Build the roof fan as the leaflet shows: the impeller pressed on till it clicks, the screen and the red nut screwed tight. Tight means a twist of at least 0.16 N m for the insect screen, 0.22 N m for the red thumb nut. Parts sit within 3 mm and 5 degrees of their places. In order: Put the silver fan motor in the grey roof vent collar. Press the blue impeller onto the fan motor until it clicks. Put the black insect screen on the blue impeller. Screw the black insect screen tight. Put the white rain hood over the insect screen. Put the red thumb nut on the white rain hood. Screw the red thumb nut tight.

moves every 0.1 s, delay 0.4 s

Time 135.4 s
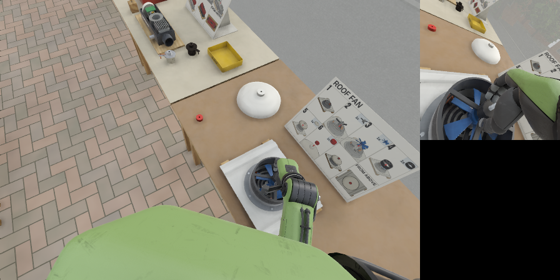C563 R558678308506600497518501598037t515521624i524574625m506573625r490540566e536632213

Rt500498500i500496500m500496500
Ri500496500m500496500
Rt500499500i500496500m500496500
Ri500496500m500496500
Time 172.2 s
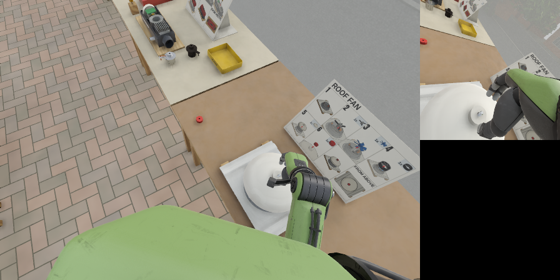C563 R558664307501600498526502597056t515511624i524582625m506582625r490540566e538632214

B509500517
R500500501 B518501536
R500501504 B526501554
B530502562
B530502561
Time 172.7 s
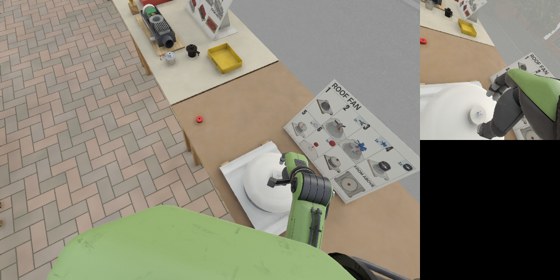C563 R558664307501600498526502597056t515511624i524582625m506582625r490540566e538632215

B525502552
B516501534
hold
R500499496 B502501502
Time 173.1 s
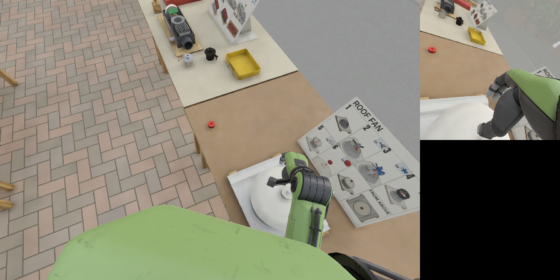C563 R558664307501600498526502597056t515511624i524582625m506582625r490540566e538632216

R500499496 B501500500
B502500502
B503501504
B504501507
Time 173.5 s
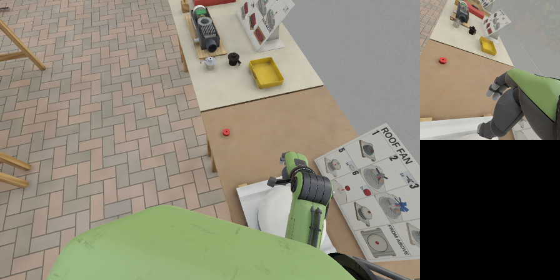C563 R558664307501600497526502597056t515511624i524582625m506582625r490540566e538632213

B504501509
B505501510
B506501511
B507501512
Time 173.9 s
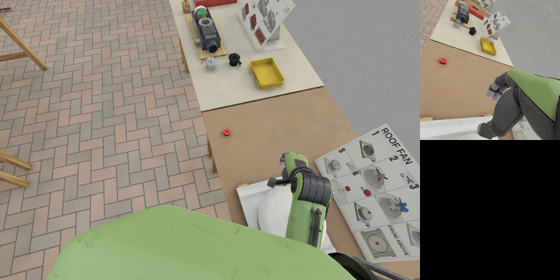C563 R558664307501600498526502597056t515511624i524582625m506582625r490540566e538632214

B507501513
R500500501 B507501514
B508501515
B508501515
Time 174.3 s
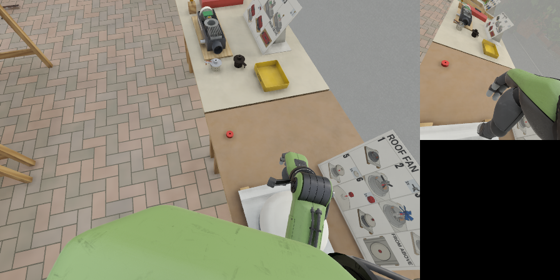C563 R558664307501600498526502597056t515511624i524582625m506582625r490540566e538632215

B509501516
B509501517
B509501517
B509501516
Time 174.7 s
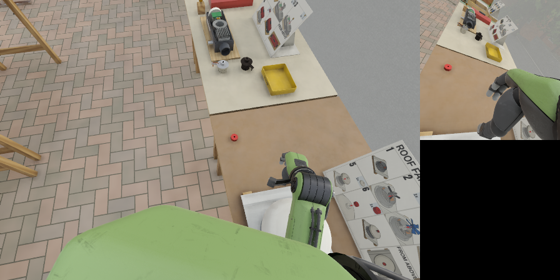C563 R558664307501600498526502597056t515511624i524582625m506582625r490540566e538632214

B509501517
B509501517
B509501517
B509501517
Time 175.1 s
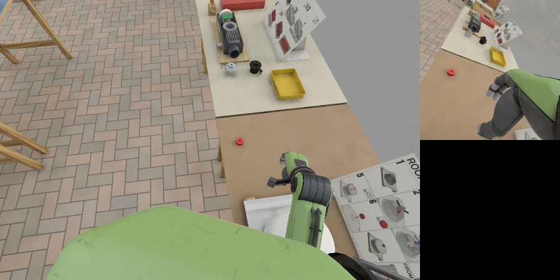C563 R558664307501600497526502597056t515511624i524582625m506582625r490540566e538632214

B509501516
B509501516
B508501515
B507501514
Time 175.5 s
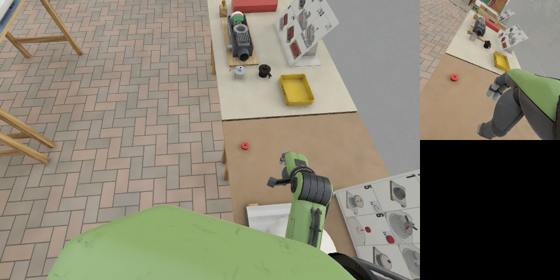C563 R558664307501600498526502597056t515511624i524582625m506582625r490540566e538632214

B507501514
B507501513
B506501511
B505501510
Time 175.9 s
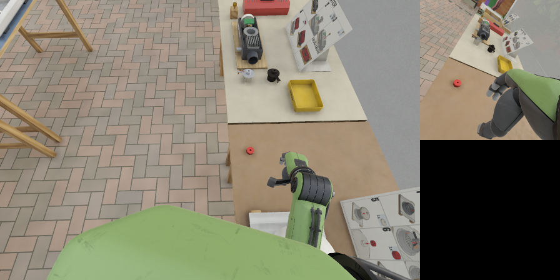C563 R558664307501600497526502597056t515511624i524582625m506582625r490540566e538632214

B505501510
B504501508
B503501506
B502501505
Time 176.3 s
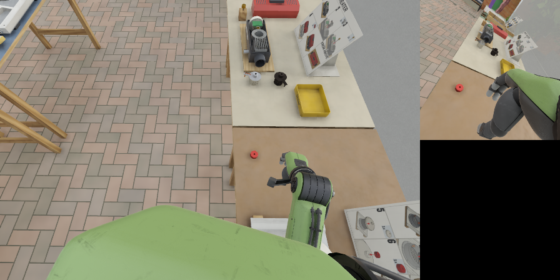C563 R558664307501600497526502597056t515511624i524582625m506582625r490540566e538632214

B502501504
hold
hold
hold
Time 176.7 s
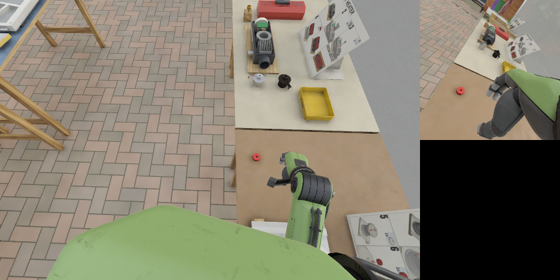C563 R558664307501600497526502597056t515511624i524582625m506582625r490540566e538632213

B500500500
hold
hold
hold
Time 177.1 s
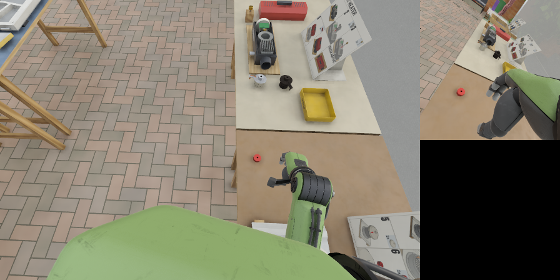C563 R558664307501600497526502597056t515511624i524582625m506582625r490540566e538632214

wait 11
Ri499501500
Rt500497501i498505501m499494498
Rt500490501i496512501m498479488
Rt500482500i494519500m499466470
Rt500481499i494517498m501469458
Rt500486498i495511498m501483467
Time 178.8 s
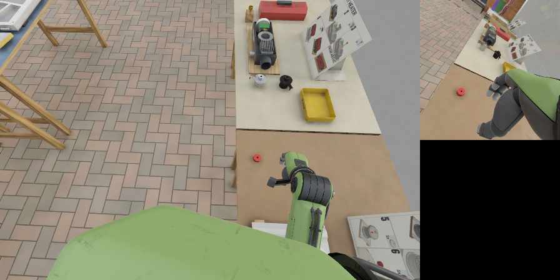C563 R558664307501600498526502597056t515511624i524582625m506582625r490540566e538632214

Rm501495483
Rm500498493
Rm500500495
R500501501t500504501i499495501
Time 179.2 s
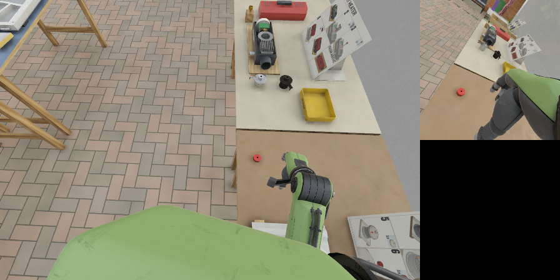C563 R558664307501600498526502597068t515492624i517603625m506545588r490540566e538632214

R499503505500499500500t500513501i499488501
R498506509t500516501i500488500
R497508512500498500500t500513500
R497510514500497500500t500512500i500492499
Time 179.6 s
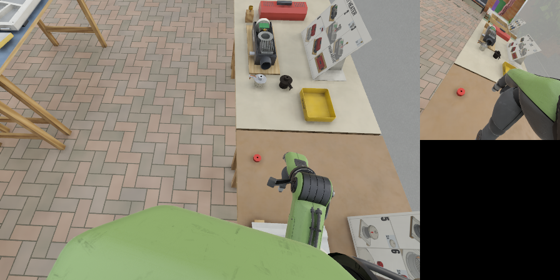C563 R558664307501600498526502597070t515488623i515603625m506543576r490540566e538632214

R497511517500497500500t500503500i500498500
R496513518500497500500t500509500i500491500m500500499r500500499
R495514520500497500500t500504500i500496500r500500501
R495515521501497500500t500504500i500495500r500500501
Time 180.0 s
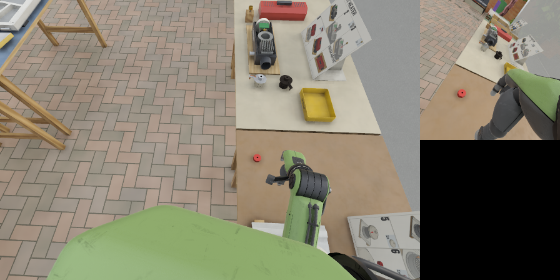C563 R557667311501600498523502597047t515504624i515590625m506543575r490540566e536633218

R494515522501497500500t500501500i500497500r500500501
R494515522500497500500t501510499i501489499m500500498r500500498
R495517523500497500500t500502500i500499500m500500501r500500499
R495519523500497500500t500506500i500494500m501500500
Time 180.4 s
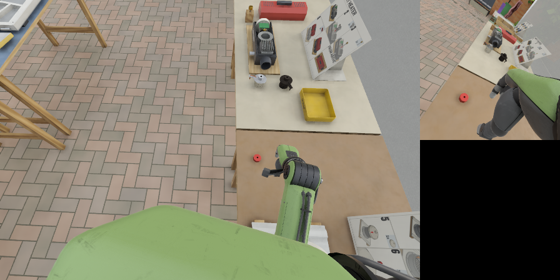C563 R556672319501600497519503598035t515512624i515582625m506543574r490540566e535634226

R495519521500497500500t500496501i500505501m500500501r500500501
R495518520500497500500t500497500i500503500
R494520519
R494522518501498500500
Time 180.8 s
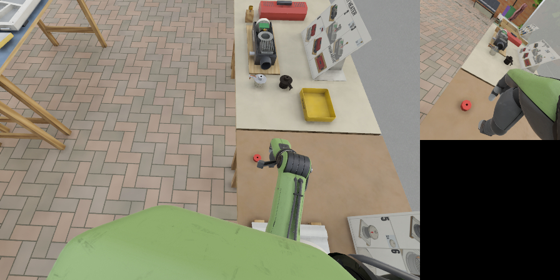C563 R553680329501600497514502599027t515517624i515576625m506543573r490540565e534634235

R496524515
R498524511
R499523505
R499522501
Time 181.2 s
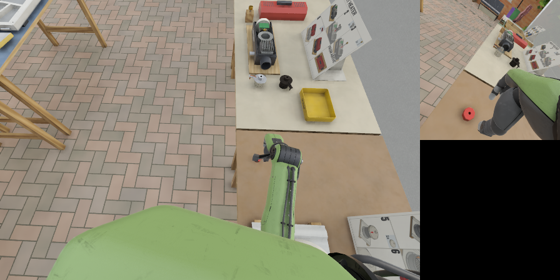C563 R551688338501600497511503599032t515514624i515579625m506543574r490540566e534633243

R499520500500501500500
R500518500
R500516500
R500514500
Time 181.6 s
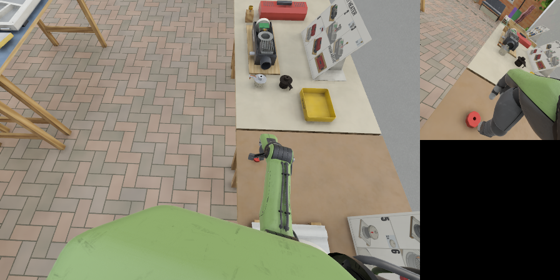C563 R550699341501600498510502599032t515514624i515579625m506543574r490540566e536632248

R500508500
hold
hold
hold
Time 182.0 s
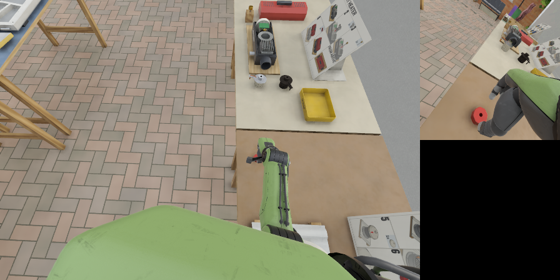C563 R550706341501600498511502599032t515514624i515579625m506543574r490540566e537631251

Rt500502500
R501501500t500504500i500497500
R501502501t500509500i500493500m500500499r500500498
R501502501500501500500t500503500i500497500m500500501r500500499
R501503501t500498500i500501500r500500501
R501504500t500496500r500500501
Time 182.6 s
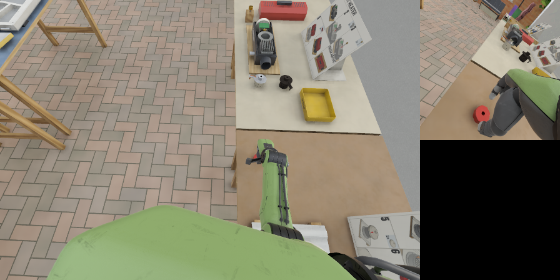C563 R550708341501600498511502599030t515516624i515579625m506543574r490540566e537631251

R501505500
R501506500
R501506500
R501506500
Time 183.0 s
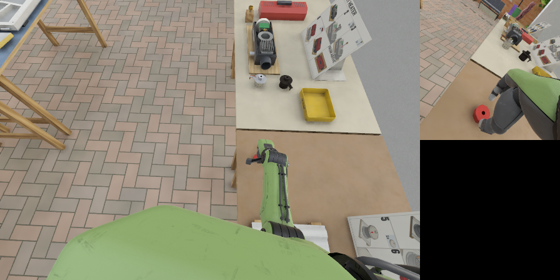C563 R550709342501600498511502599028t515517624i515577625m506543575r490540566e538631252

R500505500
R500505500
R500505500
R500505500
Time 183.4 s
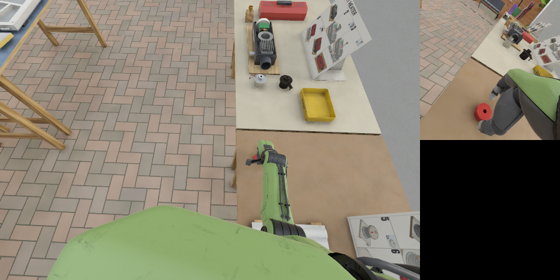C563 R551712342501600498512502599029t515517624i515577625m506543575r490540566e538631254

R499504500
R500503500
hold
hold
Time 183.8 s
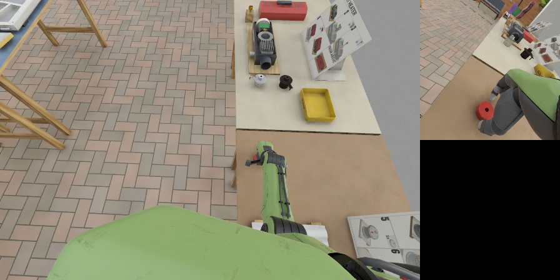C563 R551714342501600498512502599029t515517624i515577625m506543575r490540566e539630255

hold
R499500500t500503500i500498500
Rt500507499i500494499m500500498r500500498
Rt500505500i500496500m500500499r499500500
Rt500504500i500496500r500500501
Rt500503501i500497501m500500501r500500501
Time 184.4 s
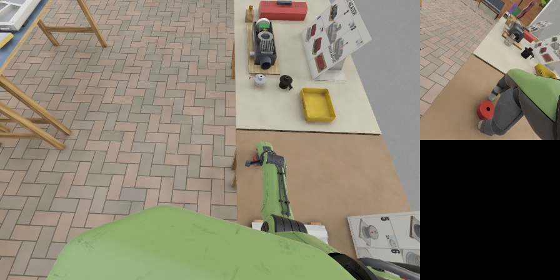C563 R551715342501600498512502599028t515517624i515577625m506543575r490540566e539630256

Ri500496500
Rt500504500i500496500
Rt500501500i500499500
Rt500506499i500494499m500500499r500500499
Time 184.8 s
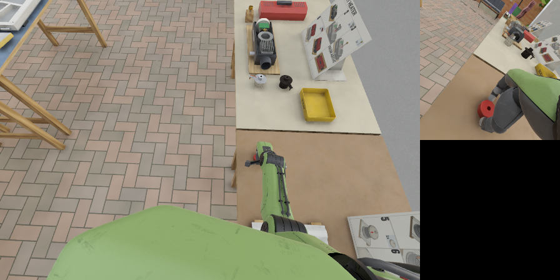C563 R551715342501600498511502599020t515523624i515572625m506543573r490540566e539630256

Rt501510498i501489498m500500497r500500497
Rt501513497i501487497
Rm500500497r500500497
Rt501514497i502487497m500500497r500500497
Rm500500497
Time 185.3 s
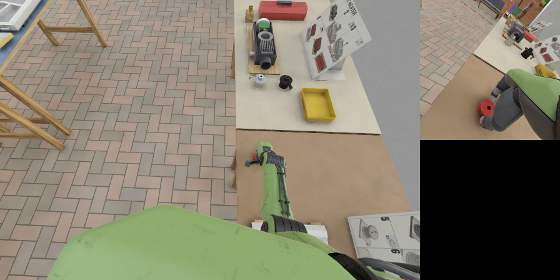C563 R551715342501600498511502599017t515525625i515570625m506543573r490540565e539630256

Rm500500497r500500497
Rm500500497r500501497
hold
Rm500500497r500501497
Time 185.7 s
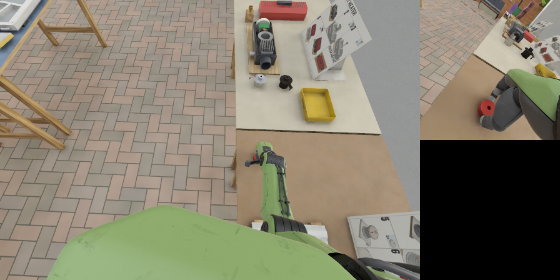C563 R551715342501600498511502599016t515525625i516570625m506543569r490540561e539630256

R499498500
R499493500
R499487499m500501499r500501499
R499483499
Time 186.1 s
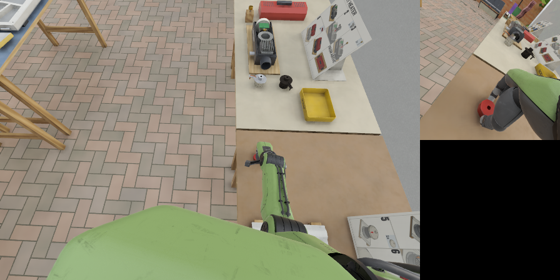C563 R551715342501600498512502599016t515525625i516570625m506543566r490541558e539630256

R500480500
R501478498m500501499r500501500
R501476496
R501475492
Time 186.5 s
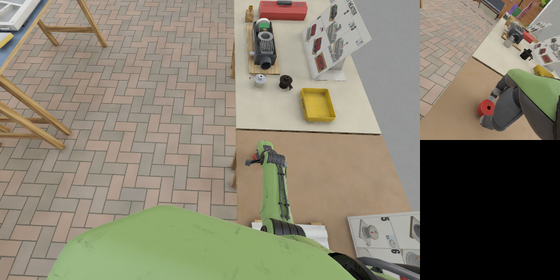C563 R550710342500600498511502599016t515525625i516570625m506544564r490542556e538631252

R503474489
R503474484500501500500
R503473482500502500500
R502474481500502500500
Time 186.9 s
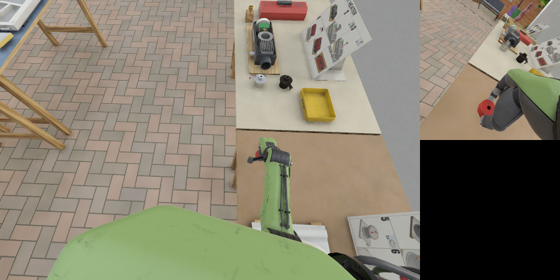C563 R551700340501600498511502599017t515526625i516570625m506545563r490543556e536632246

R503475481500502500500
R504476481500502500500
R505476480500503500500
R505477480500503500500
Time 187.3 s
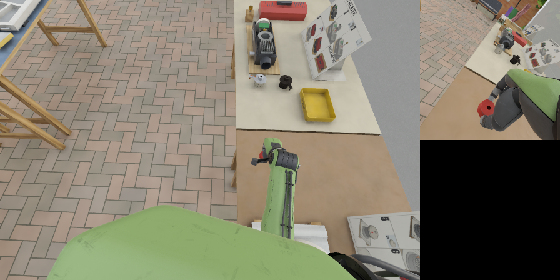C563 R552688333501600498514502599017t515526625i516570625m506545563r490543556e534633237

R505478479499503500500
R505478479499503500500
R505478479500503500500
R504479480500503500500
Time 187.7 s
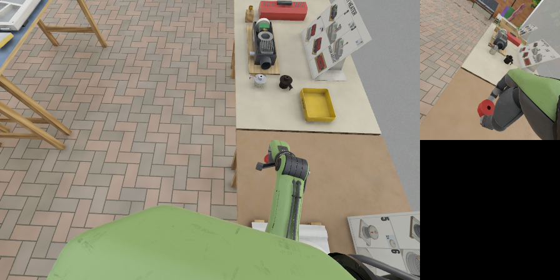C563 R554678324500600499517501598017t515526625i516570625m506545563r490543556e534634228

R503481481
R503483484499502500500
R503485486500502500500
R502488488500502500500
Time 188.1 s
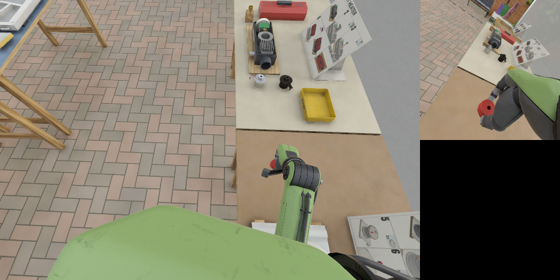C563 R556668315500600499522501598017t515526625i516570625m506545563r490543556e535633220

R502491490500502500500
R501495495
hold
hold
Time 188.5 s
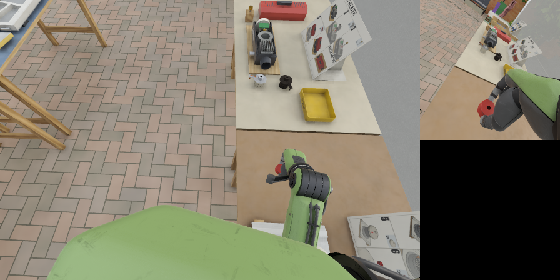C563 R557662309501600499525501597017t515526625i516570625m506545563r490543556e537632215

B500500499
R500500500 B496500493
B489500480
B482501465
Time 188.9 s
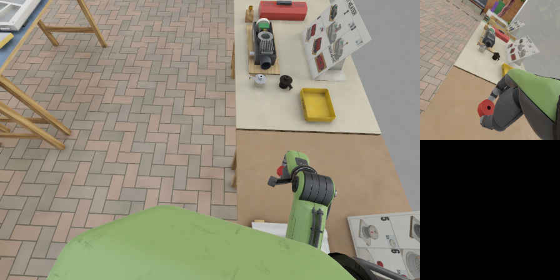C563 R558661307501600498526501597017t515526625i516570625m506545563r490543556e537632214

R500499496 B475501452
B469502442
R500499498 B465502434
B462502429
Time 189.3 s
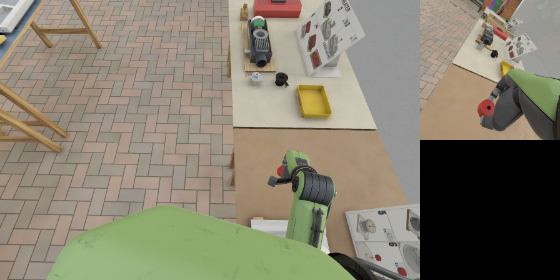C563 R558661307501600498526502597017t515526625i516570625m506545563r490543556e537632213

B461502427
B461503426
B463502430
B466502438
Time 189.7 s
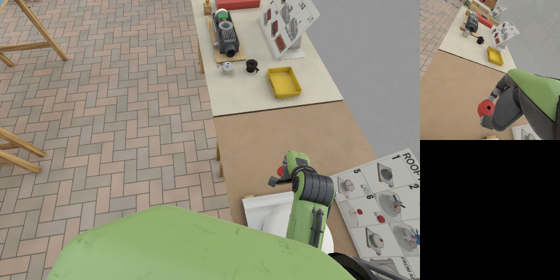C563 R558661307501600498526502597017t515526625i516570625m506545563r490543556e537632214

B472502447
B478501457
B485501473
B493500486
